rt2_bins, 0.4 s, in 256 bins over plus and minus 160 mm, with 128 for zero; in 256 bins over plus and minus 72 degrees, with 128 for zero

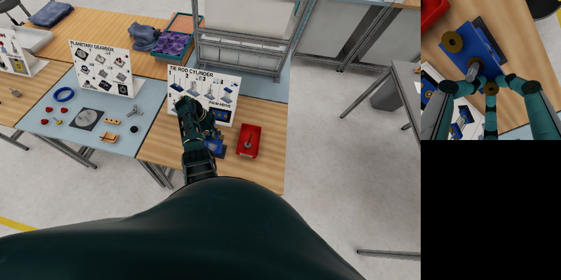R 550 140 954, 0 0 -100, -40 92 0, 18, tips 0 -17 152, 15 9 152, -16 9 151. Base. Camera 95 14 1720, 48 11 -87, 21 -98 0

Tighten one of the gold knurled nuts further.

0 128 128 128 128 128 127 226 128 102 144 158 145 154 99 145 152 128 128 128
